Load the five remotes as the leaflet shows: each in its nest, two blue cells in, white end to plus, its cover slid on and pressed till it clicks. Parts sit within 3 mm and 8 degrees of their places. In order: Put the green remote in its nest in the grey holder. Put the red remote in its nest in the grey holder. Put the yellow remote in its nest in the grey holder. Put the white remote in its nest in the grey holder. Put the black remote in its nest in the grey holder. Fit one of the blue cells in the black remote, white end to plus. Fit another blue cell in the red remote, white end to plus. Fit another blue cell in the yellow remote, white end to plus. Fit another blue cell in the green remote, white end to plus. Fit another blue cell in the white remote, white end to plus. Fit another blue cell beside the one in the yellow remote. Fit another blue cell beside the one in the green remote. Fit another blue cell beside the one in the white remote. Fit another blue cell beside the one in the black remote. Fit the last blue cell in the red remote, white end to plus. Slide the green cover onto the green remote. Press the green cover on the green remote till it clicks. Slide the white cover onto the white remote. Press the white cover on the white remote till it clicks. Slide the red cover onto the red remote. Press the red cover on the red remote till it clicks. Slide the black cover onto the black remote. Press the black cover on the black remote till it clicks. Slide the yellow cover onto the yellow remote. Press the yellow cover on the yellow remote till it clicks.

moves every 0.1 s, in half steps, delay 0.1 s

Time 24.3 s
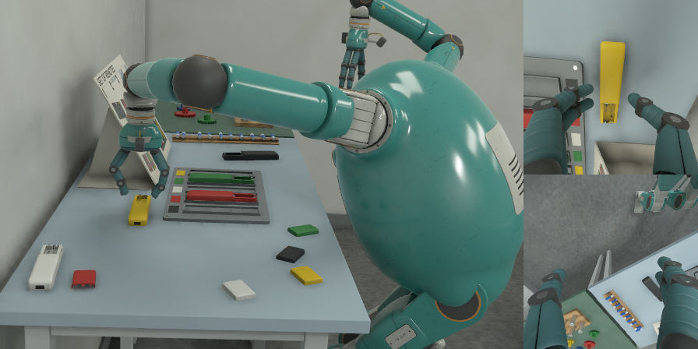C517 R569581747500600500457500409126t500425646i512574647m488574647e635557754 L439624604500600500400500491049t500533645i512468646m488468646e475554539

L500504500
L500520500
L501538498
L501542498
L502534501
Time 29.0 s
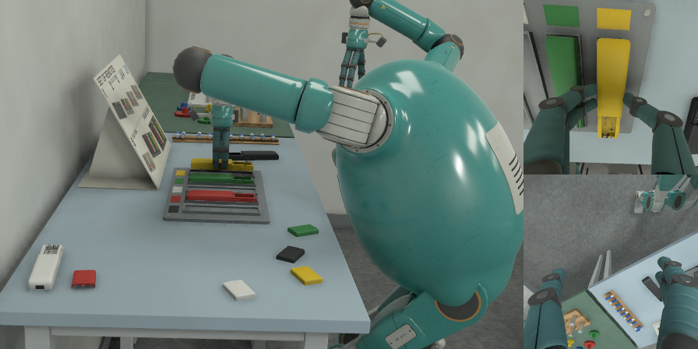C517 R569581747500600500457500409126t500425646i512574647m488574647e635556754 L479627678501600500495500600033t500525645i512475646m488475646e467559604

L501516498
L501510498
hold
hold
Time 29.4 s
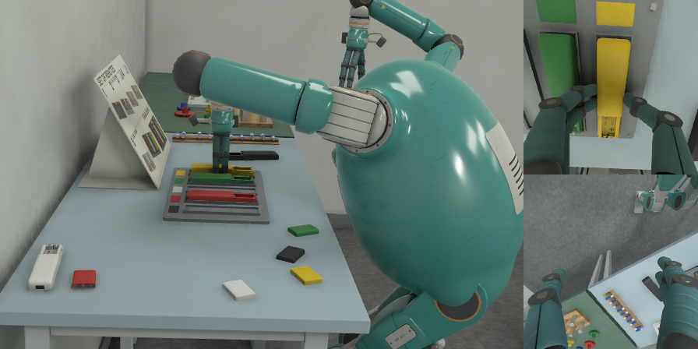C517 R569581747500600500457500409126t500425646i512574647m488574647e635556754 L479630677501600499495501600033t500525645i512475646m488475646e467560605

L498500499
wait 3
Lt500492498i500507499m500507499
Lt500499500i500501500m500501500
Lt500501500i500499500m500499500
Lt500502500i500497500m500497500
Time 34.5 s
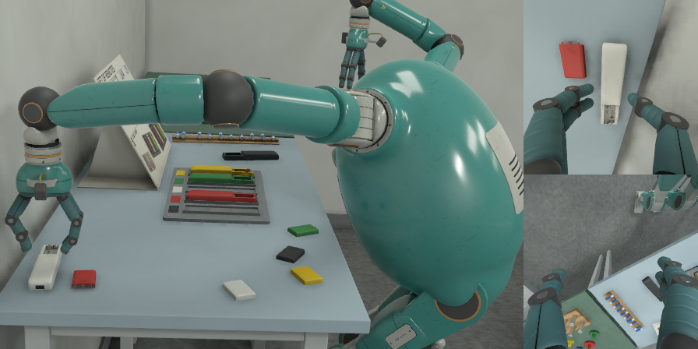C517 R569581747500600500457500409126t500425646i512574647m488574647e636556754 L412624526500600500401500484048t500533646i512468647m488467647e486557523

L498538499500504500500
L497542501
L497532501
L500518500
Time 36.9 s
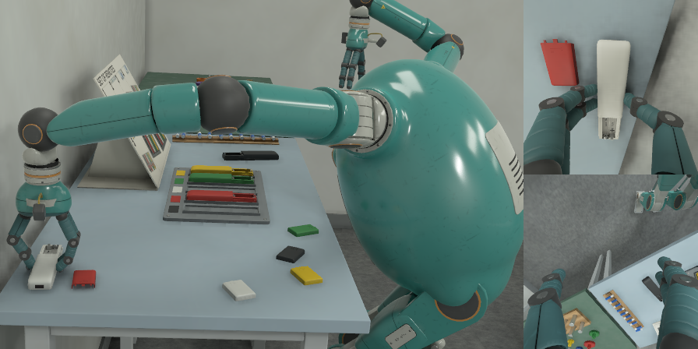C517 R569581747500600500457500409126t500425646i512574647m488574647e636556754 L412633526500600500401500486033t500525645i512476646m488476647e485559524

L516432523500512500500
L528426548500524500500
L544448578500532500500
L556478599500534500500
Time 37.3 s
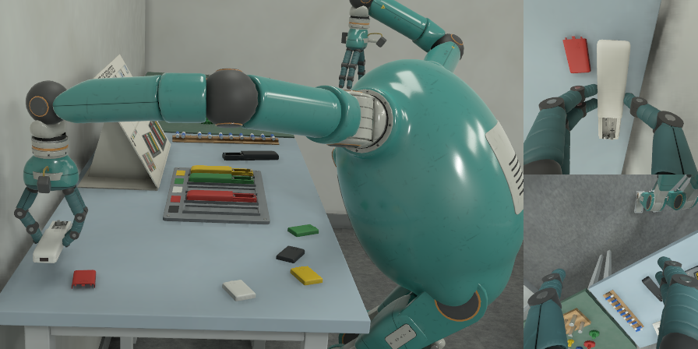C517 R569581747500600500457500409126t500425646i512574647m488574647e635556754 L416619533500600500400500498033t500525645i512476646m488476647e491555520

L561496607500538500500
L561502607501542498500
L561502607501544498500
L563500610501546498500
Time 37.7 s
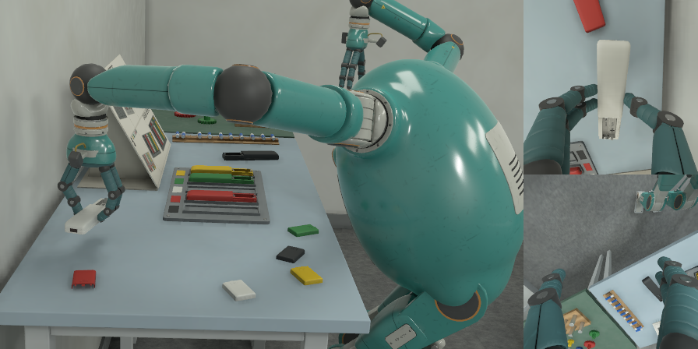C517 R569581747500600500457500409126t500425646i512574647m488574647e635556754 L429618556499600500404499527033t500525645i512476646m488476647e493553518

L563500610501548498500
L561500609501550498500e477494523
L561500609501550498500
L563498610501550498500
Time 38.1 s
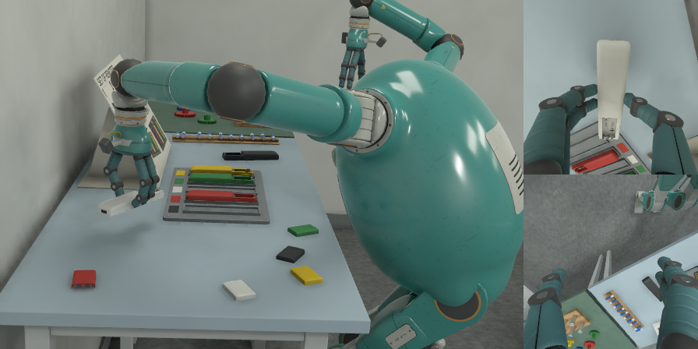C517 R569581747500600500458500409126t500425646i512574647m488574647e635557754 L442618580499600500420500560033t500525645i512476646m488476647e488553523

L565500607499548497500
L565498607501548498500
L564498609501546498500e452492567
L564498609501544498500e451488583
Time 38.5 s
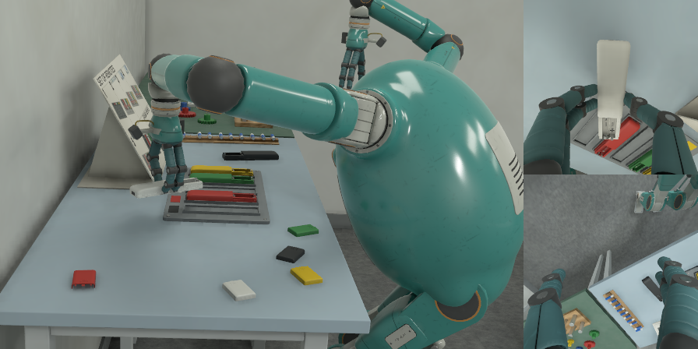C517 R569581747500600500457500409126t500425646i512574647m488574647e635557754 L455617601500600500444500583033t500525645i512476646m488476647e481553531

L563498610501544498500
L561500607501542498500
L559502605501538498500
L555506598501532498500e470498601
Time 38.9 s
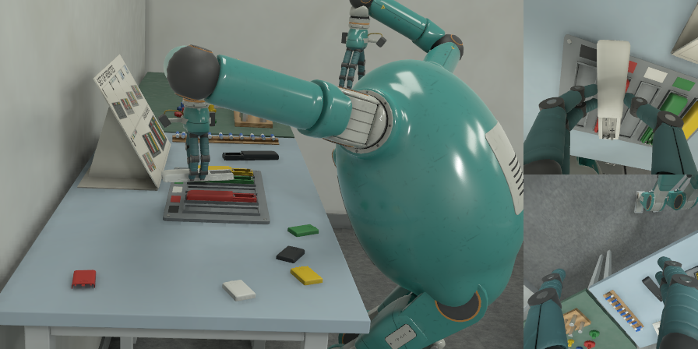C517 R569581747500600500457500409126t500425646i512574647m488574647e635557754 L470617628501600499477501597033t500525645i512476646m488476647e468551556

L545522576501524498500e480504583
L533536554501518498500
L517540528503510499500
L506532509502504501500
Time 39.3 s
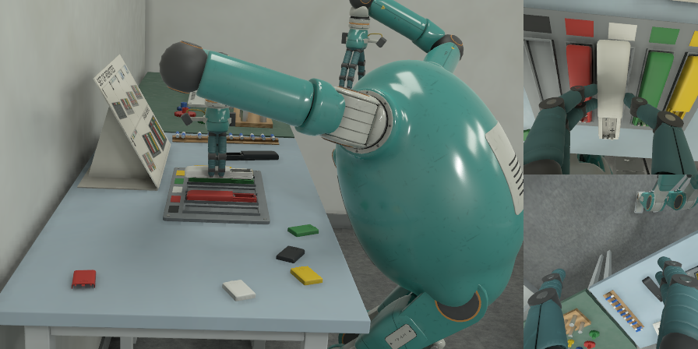C517 R569581747500600500457500409126t500425646i512574647m488574647e635557754 L479622642502600499493501600033t500525645i512476646m488476647e465553569

L503518499
hold
hold
hold
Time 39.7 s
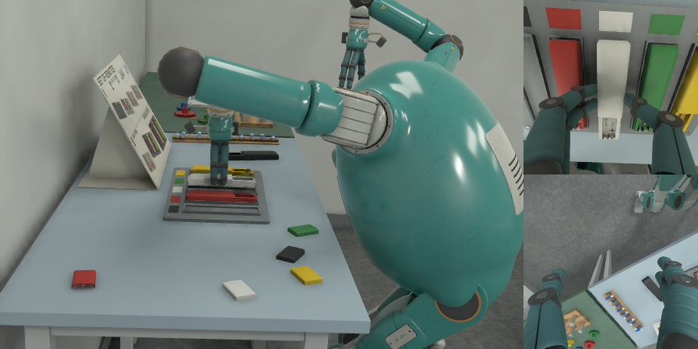C517 R569581747500600500458500409126t500425646i512574647m488574647e635557754 L480626643501600500495500600033t500525645i512476646m488476647e464555571

L499504502
L501512503
L502516501
L503516499
L502514501
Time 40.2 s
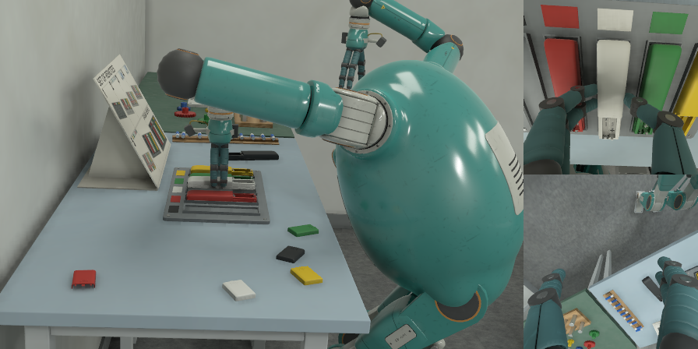C517 R569581747500600500457500409126t500425646i512574647m488574647e635557754 L480629643501600500495500600033t500525645i512476646m488476647e464556572

L500510500
L500504500
hold
hold
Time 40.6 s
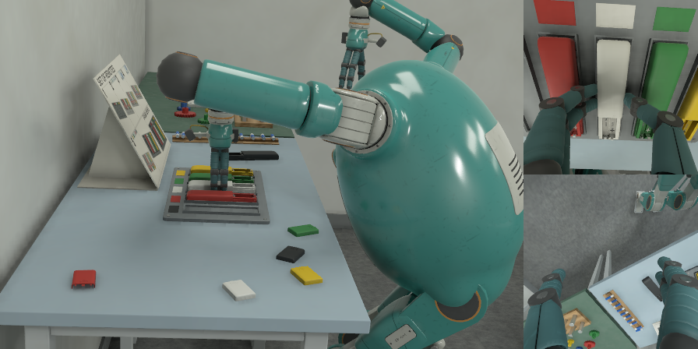C517 R569581747500600500457500409126t500425646i512574647m488574647e635557754 L480630643501600500495500600033t500525645i512476646m488476647e464557572

Lt500492498i500506499m500507498
Lt500499500i500501500m500501500
Lt500502500i500499500m500499500
Lt500502500i500497500m500497500
Lt500503500i500496500m500496500
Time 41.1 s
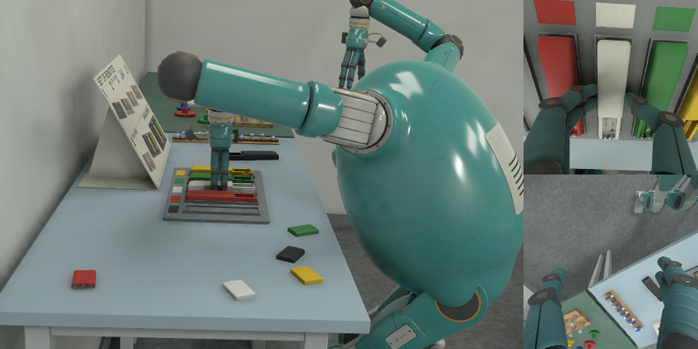C517 R569581747500600500457500409126t500425646i512574647m488574647e635557754 L480630643501600500495500600036t500527646i512475647m488475647e464557572

Lt500505500i500494500m500494500
hold
hold
hold
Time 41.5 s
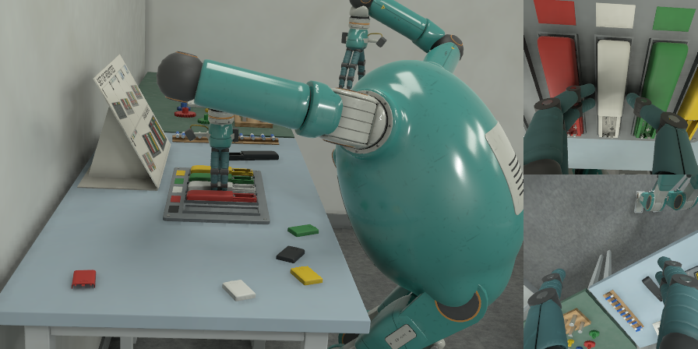C517 R569581747500600500457500409126t500425646i512574647m488574647e635557754 L480630643501600500495500600047t500533645i512468647m488469647e464557572

Lt500501500
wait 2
L500478500
L503454499
L503436499
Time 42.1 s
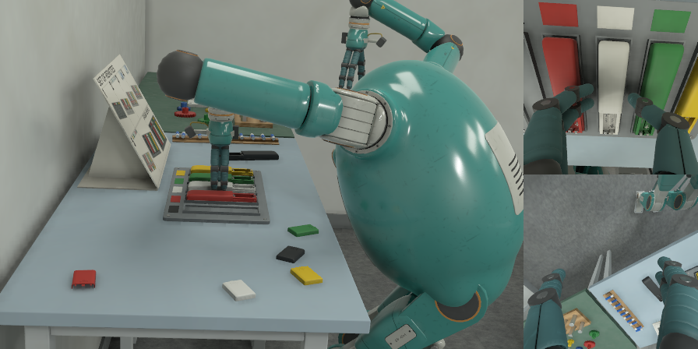C517 R569581747500600500457500409126t500425646i512574647m488574647e635557754 L480626643501600500495500600048t500533645i512468647m488468647e464555571

L503430499499500502500e511460495
L501442498501500503500
L500462500
L498482499
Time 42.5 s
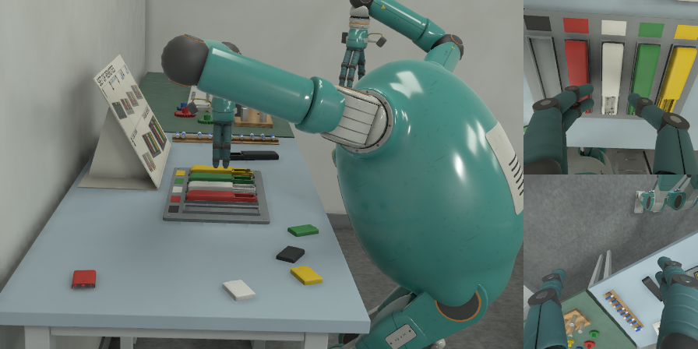C517 R569581747500600500457500409126t500425646i512574647m488574647e635557754 L481613643500600500495500600048t500533645i512468647m488468647e466548570

hold
hold
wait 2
B500498501
B501495502
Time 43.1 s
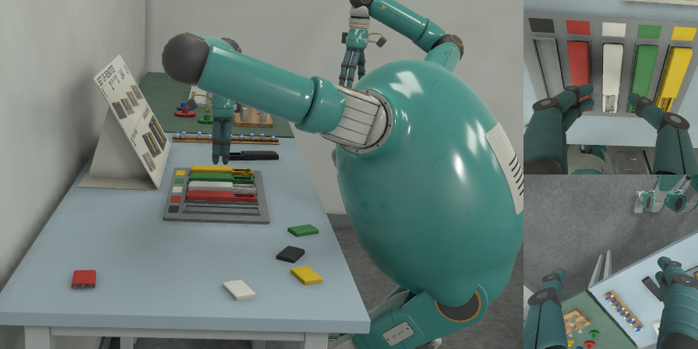C517 R569581747500600500458500409126t500425646i512574647m488574647e635557754 L480613643500600500495500600048t500533645i512468647m488468647e466548570

L502500501 B502493503
B502490504
B502488505
B503486506
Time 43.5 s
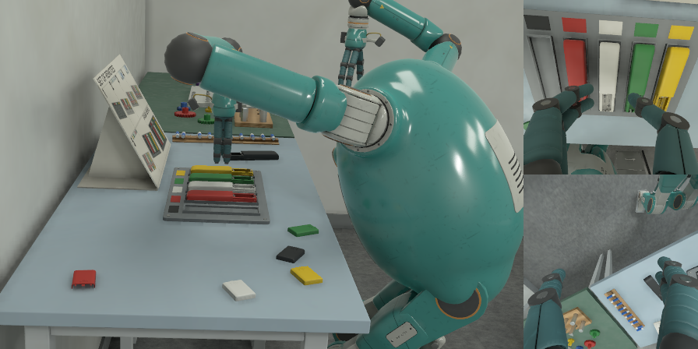C517 R569581751500600500459500409126t500425646i512574647m488574647e635557758 L481613646500600500494500600048t500533645i512468647m488468647e468548572

B503484507
B504481508
B504479509
B505478509
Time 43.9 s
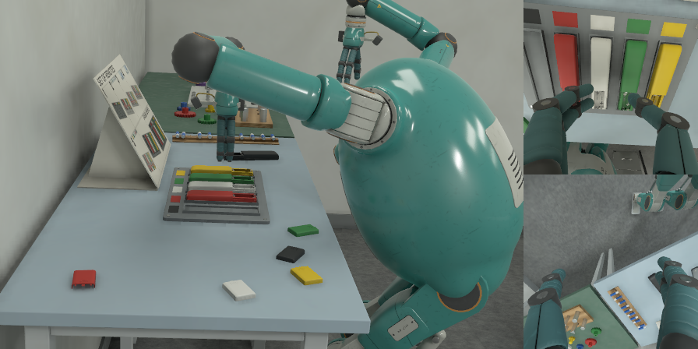C517 R568581758500600500461500408126t500425646i512574647m488574647e633557767 L483613651500600500491500600048t500533645i512468647m488468647e471548577

B505476510
B505473511
B506471512
B506470512
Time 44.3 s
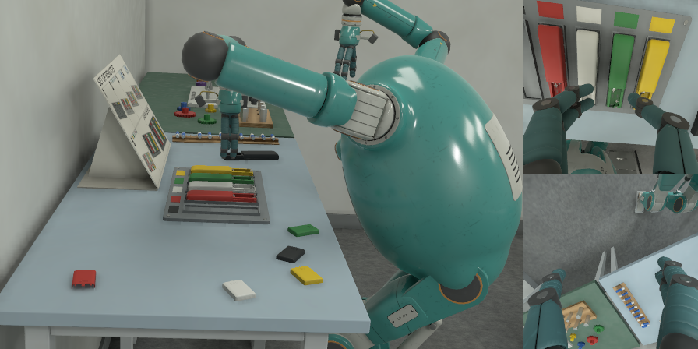C517 R566581769500600500464500407126t500425646i512574647m488574647e631557780 L484613659500600500488500599048t500533645i512468647m488468647e475548585

B507469513
B507467514
B507466514
B507465514
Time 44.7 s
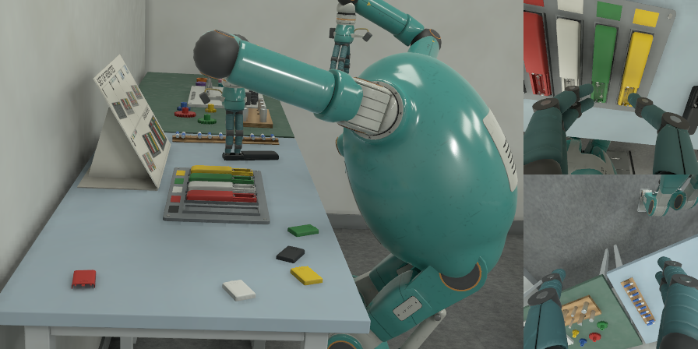C517 R563581782500600500468500405126t500425646i512574647m488574647e628557796 L486613669500600500484500599048t500533645i512468647m488468647e480548594

B508464515
B508462516
B508462516
B508461516
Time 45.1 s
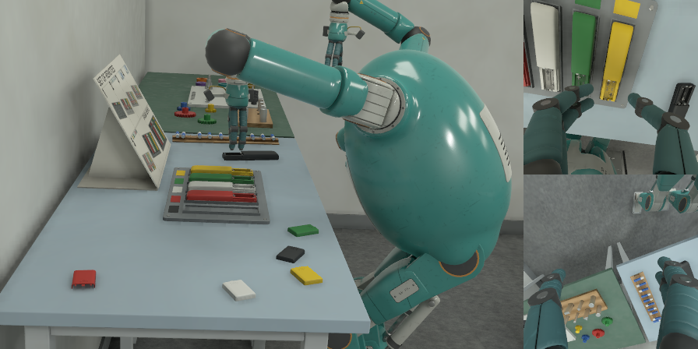C517 R559581797500600500472500404126t500425646i512574647m488574647e623557814 L488613680500600500479500598048t500533645i512468647m488468647e485548606

B508461516
B508460517
B509460517
B509460517
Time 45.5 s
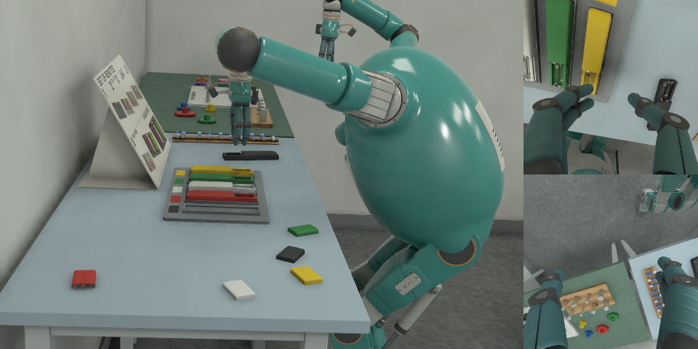C517 R554581813500600500477500403126t500425646i512574647m488574647e617557833 L489613692500600500474500597048t500533645i512468647m488468647e490548618

B508460516
B508460516
B508460516
B508461517
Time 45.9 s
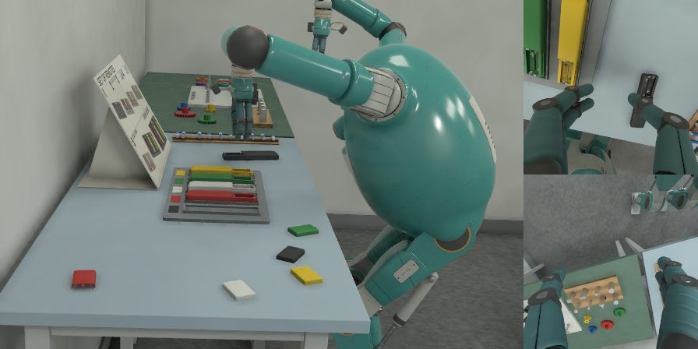C517 R549581828500600500482500402126t500425646i512574647m488574647e611557851 L489613705500600500470500595048t500533645i512468647m488468647e494548630

B508462516
B508463516
B508464515
B508464515
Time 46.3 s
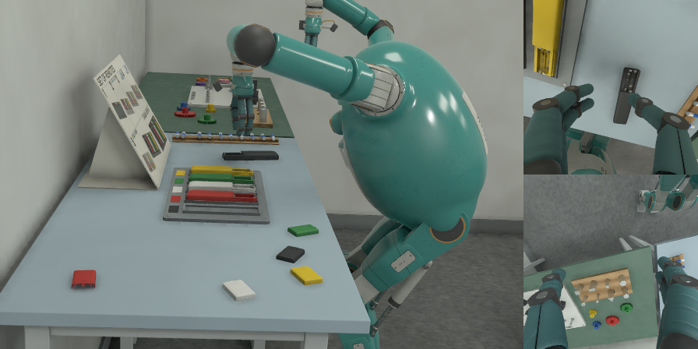C517 R543581842500600500487500401126t500425646i512574647m488574647e604557868 L489613716500600500465500594048t500533645i512468647m488468647e498548642

B507465514
B507467514
B506469513
B506470512
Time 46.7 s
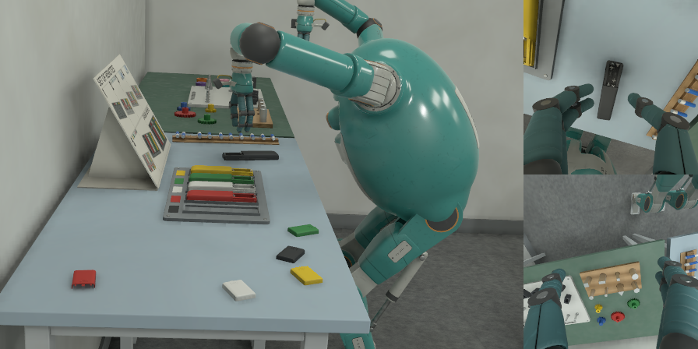C517 R537581855500600500491500400126t500425646i512574647m488574647e596557883 L489613726500600500461500592048t500533645i512468647m488468647e500548653

B506471512
B506473511
B505475510
B505477510
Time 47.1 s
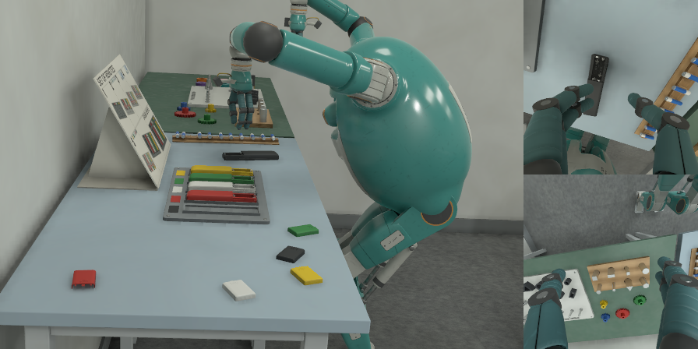C517 R531581865500600500494500400126t500425646i512574647m488574647e590557895 L488613735500600500458500591048t500533645i512468647m488468647e502548661

B504479509
B504481508
B503483507
B503486506
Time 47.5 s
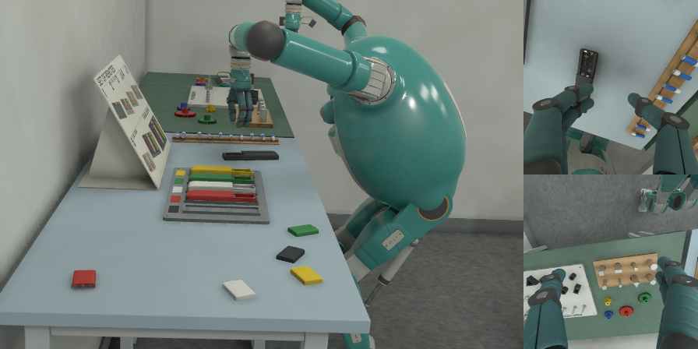C517 R527581872500600500497500400126t500425646i512574647m488574647e586557904 L487613741500600500456500590048t500533645i512468647m488468647e503548668

B502488505
B502490504
B502492503
B501495502
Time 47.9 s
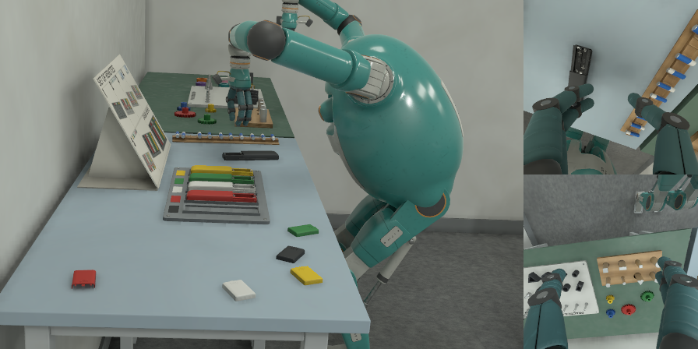C517 R525581875500600500498500400126t500425646i512574647m488574647e583557908 L487613744500600500455500589048t500533645i512468647m488468647e503548671

hold
hold
hold
hold
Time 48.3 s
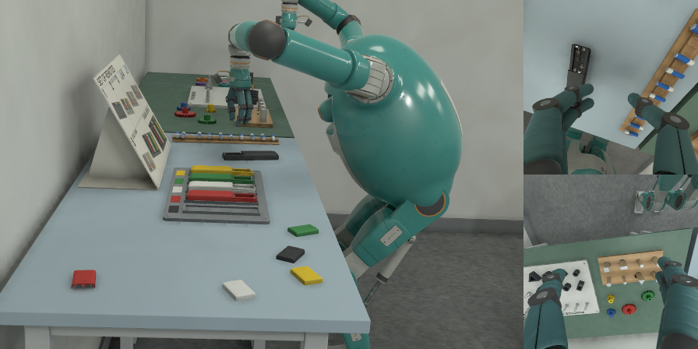C517 R525581875500600500498500400126t500425646i512574647m488574647e583557908 L487613744500600500454500589048t500533645i512468647m488468647e504548671

hold
L511506488500504500500
L522516471500510500500
L534526453500520500500
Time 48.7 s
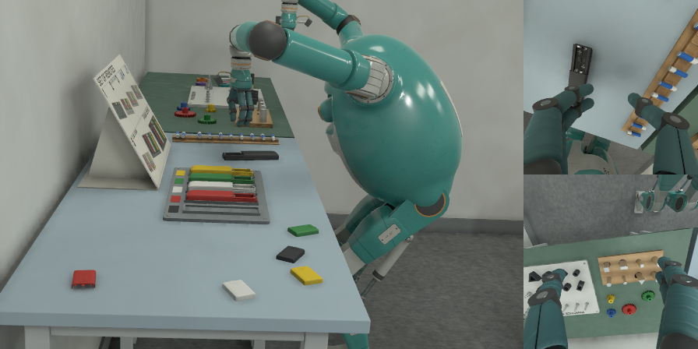C517 R525581876500600500498500400126t500425646i512574647m488574647e583557908 L489614741500600500458500591048t500533645i512468647m488468647e505549668

L544534443500528500500
L544534445500526500500
L536532454500520500500
L522526471
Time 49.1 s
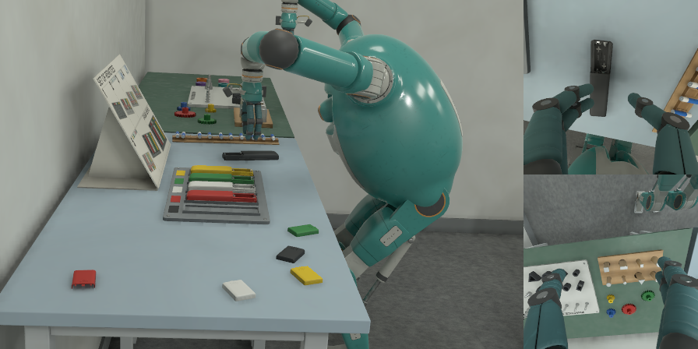C517 R525581875500600500498500400126t500425646i512574647m488574647e583557908 L497620731500600500473499596048t500533645i512468647m488468647e511552659

L510520485
L504512493
hold
hold
